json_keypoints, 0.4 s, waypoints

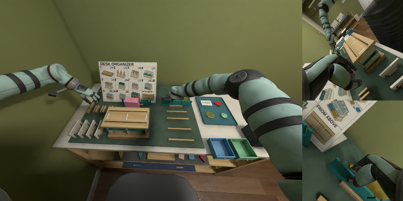R 627 -113 861, 0 0 -100, 100 -1 0, 1, tips 13 31 104, 17 44 105, 4 44 105. L 481 342 992, 0 0 -100, 0 100 0, 26, tips 13 -20 104, 18 -58 105, 3 -58 105. Base. Camera 120 5 1414, 68 3 -74, 4 -100 0
{"right": {"points": [626.3, -113.2, 980.6, 616.1, -113.4, 860.6, 637.2, -113.6, 860.7], "thumb": [12.9, 30.6, 103.7], "index": [17.0, 44.1, 105.0], "middle": [4.2, 44.4, 105.0]}, "left": {"points": [481.1, 343.0, 1112.2, 481.1, 365.3, 992.1, 481.1, 319.7, 992.3], "thumb": [13.0, -20.0, 104.4], "index": [17.8, -58.2, 105.4], "middle": [3.0, -58.3, 104.8]}, "base": [0.0, 0.0, 0.000]}

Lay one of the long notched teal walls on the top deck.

{"right": {"points": [626.5, -113.5, 992.1, 616.6, -113.7, 872.1, 637.1, -113.9, 872.1], "thumb": [14.7, 44.6, 98.5], "index": [16.4, 33.8, 100.9], "middle": [4.3, 39.1, 102.3]}, "left": {"points": [481.0, 343.0, 1112.2, 481.0, 365.4, 992.2, 481.0, 319.8, 992.3]}, "base": [0.2, 0.0, 0.000]}
